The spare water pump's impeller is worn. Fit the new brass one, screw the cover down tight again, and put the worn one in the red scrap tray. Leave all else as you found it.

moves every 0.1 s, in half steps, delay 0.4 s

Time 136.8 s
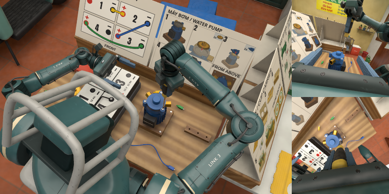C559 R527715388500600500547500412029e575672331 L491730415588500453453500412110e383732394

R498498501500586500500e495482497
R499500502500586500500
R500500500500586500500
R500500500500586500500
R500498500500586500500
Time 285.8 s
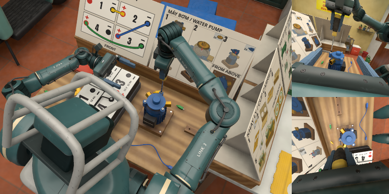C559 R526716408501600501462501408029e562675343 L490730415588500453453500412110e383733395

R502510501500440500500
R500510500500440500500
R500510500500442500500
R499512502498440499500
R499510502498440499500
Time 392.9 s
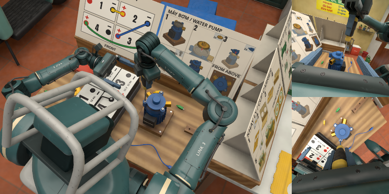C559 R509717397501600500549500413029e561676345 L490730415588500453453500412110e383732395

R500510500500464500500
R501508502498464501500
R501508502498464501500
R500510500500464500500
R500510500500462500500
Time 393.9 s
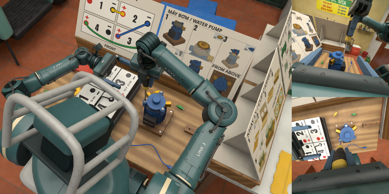C559 R509717397500600501592500462029e561678345 L490730415588500453453500412110e383732395

R499508502498464499500
R500510500500462500500
R500510500500462500500
R504504501499474502500
R503498503498492501500
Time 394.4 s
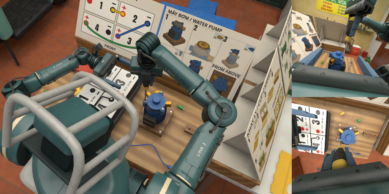C559 R509717397500600501600500497029e561679345 L490730415588500453453500412110e383732395

R501498498500504500500
R498498499501508498500
R502496501500508500500
R502496501
R500494500
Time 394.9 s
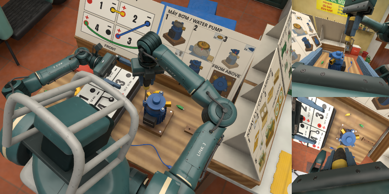C559 R509716397499600501599501514029e561679345 L491730415588500453453500412110e383732395

R500494500
R500496500
hold
hold
hold
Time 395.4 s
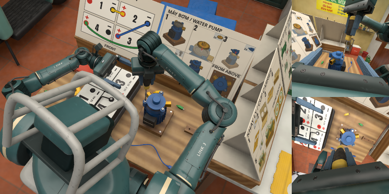C559 R509715397499600501599501510029e561679345 L491730415588500453453500412110e383732395

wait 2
Re499488498
R500500500500520500500e500476494
R498498499501556498500
R500498500500584500500
R500500500500592500500
R502500501500592500500
R500500500500592500500e499482496
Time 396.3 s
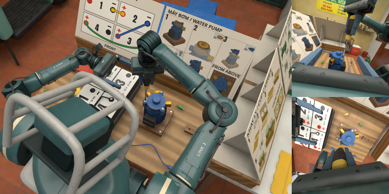C559 R509715397500600501600500505029e561676345 L491730415588500453453500412110e383733395

R500500500500592500500
R500498500500594500500
R499500502500592500500
R500500500500592500500
R500500500500592500500
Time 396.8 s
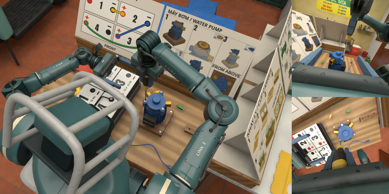C559 R509715397501600501573500431029e560673344 L491730415588500453453500412110e383732395

R501498496502592501500
R500500500500592500500
R500500500500592500500
R500500500500592500500e493480494
R502498501500592500500
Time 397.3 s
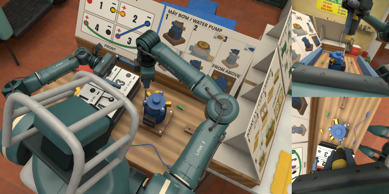C559 R509715397501600500487500401029e560669343 L491730415588500453453500412110e383732394

R500498500500592500500
R498500499500594500500
R500500500500592500500
R501500498500592500500
R500500500500592500500
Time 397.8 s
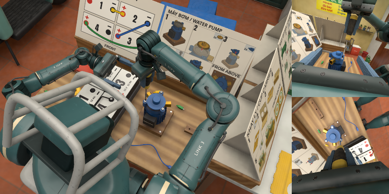C559 R509715397501600499422500437029e559665342 L491730415588500453453500412110e383733395

R500498500500592500500
R500498500500594500500
R500500500500592500500
R498500499500592500500
R500500500500592500500
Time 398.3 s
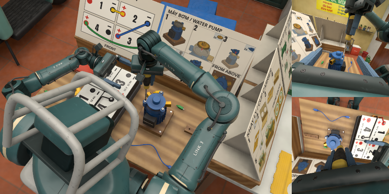C559 R509715397500600499402500518029e558662340 L491730415588500453453500412110e383732395

R500498500500592500500
R500500500500592500500
R499500502498572499500
R498500501498536499500
hold
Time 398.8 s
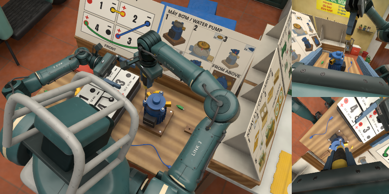C559 R509715397499600500449500586029e557657339 L491730415588500453453500412110e383733395

R500498500
R501498498502500501500
hold
R500500500500500500500
hold
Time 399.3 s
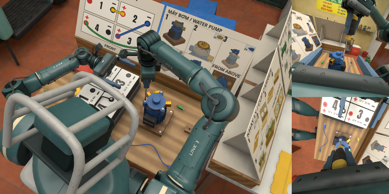C559 R509715397499600499497501600029e554654338 L491730415588500453453500412110e383733395

R500500500
hold
hold
hold
R498500499
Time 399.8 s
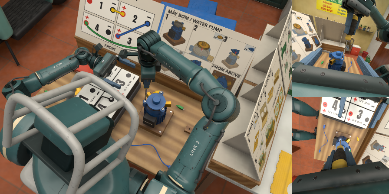C559 R509715397499600500497500600029e555654338 L491730415588500453453500412110e383733395

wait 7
R501502498
R501504498
R500506500
R500506500
R500506500
R502506501
R502506501
hold
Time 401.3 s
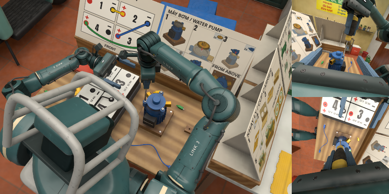C559 R509716397499600500497500600029e555654338 L491730415588500453453500412110e383733395

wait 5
R500508500
hold
R502508501500488500500
R502510499500464500500
R502510499500446500500
R501508502498442499500
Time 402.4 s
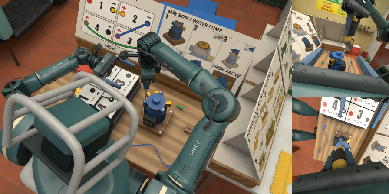C559 R509717397499600500497500600029e555655338 L490730415588500453453500412110e383733395

R501510502498440499500
R499510498501440498500
R498510499501440498500
R502508501500440500500
R501510502498440499500
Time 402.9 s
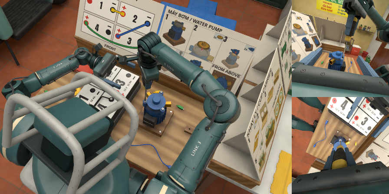C559 R509717397499600499460500592029e557658339 L490730415588500453453500412110e383733395

R502510499500440500500
R502508501500440500500
R502508499500440500500
R501510502498440499500
R501510502498440499500
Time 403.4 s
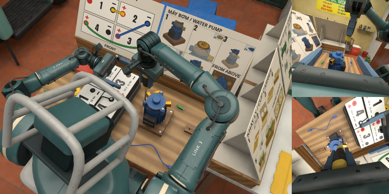C559 R509716397500600499418500558029e558661340 L491730415588500453453500412110e383733395

R502510501500440500500
R502508501500440500500
R502508501500440500500
R502510501500440500500
R502510501500440500500
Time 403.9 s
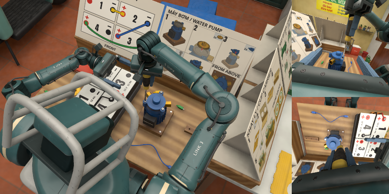C559 R509716397500600499401500512029e558664341 L490730415588500453453500412110e383733395

R502510501500440500500
R499508498501440498500
R499508498501440498500
R501510502498440499500
R503510503498440501500
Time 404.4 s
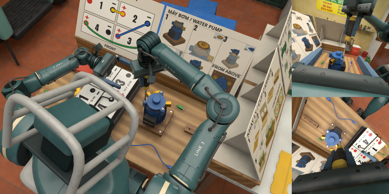C559 R509716397500600500409500459029e560667342 L490730415588500453453500412110e383732395

R501510502498440499500
R502508501500440500500
R502510501500440500500
R502510501500440500500
R499510498501440498500
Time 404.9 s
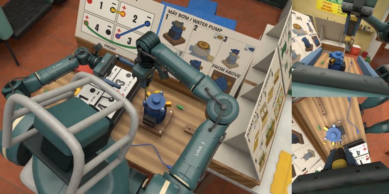C559 R509716397501600500447500415029e560670343 L490730415588500453453500412110e383733395

R499508498501440498500
R501510502498440499500
R503510503498440501500
R501510502498440499500
R502508501500440500500
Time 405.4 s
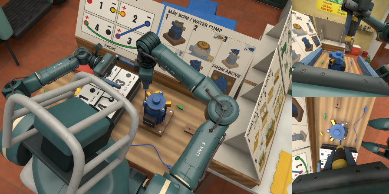C559 R509716397501600501499501400029e561672343 L490730415588500453453500412110e383733395

R502508501500440500500
R502510501500440500500
R498510499501440498500
R498510499501440498500
R501510502498438499500
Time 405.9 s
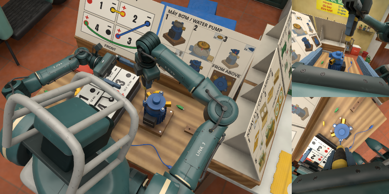C559 R509716397500600501551501414029e561675344 L490730415588500453453500412110e383733395

R499510502498440499500
R502510499500440500500
R500510500500440500500
R499508502498440499500
R501510502498440499500
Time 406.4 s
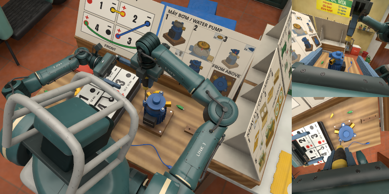C559 R509716397500600501585500448029e561676345 L490730415588500453453500412110e383733395

R501504498500456500500
R501498498500482500500
R501498498500500500500
R499498502498508499500
R501496498500508500500
